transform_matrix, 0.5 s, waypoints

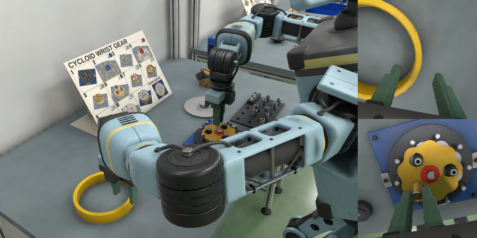R 385 48 114, 0 -1 -100, 0 -100 1, 15. L 459 431 67, 0 0 -100, -100 0 0, 47. Base. Camera 12 855 688, 46 -70 -54, -84 -54 0
right matrix: 1.000 -0.001 -0.002 0.385 -0.001 -1.000 -0.007 0.048 -0.002 0.007 -1.000 0.114; gripper: 0.015
left matrix: -0.001 -1.000 0.004 0.459 -1.000 0.001 0.000 0.431 0.000 -0.004 -1.000 0.067; gripper: 0.047
base: 0.000 0.000 0.000

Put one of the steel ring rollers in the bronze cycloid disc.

right matrix: 1.000 0.000 0.000 0.391 0.000 -1.000 0.000 0.085 0.000 0.000 -1.000 0.094; gripper: 0.000
left matrix: 0.009 -1.000 0.001 0.459 -1.000 -0.009 -0.003 0.431 0.003 -0.001 -1.000 0.067
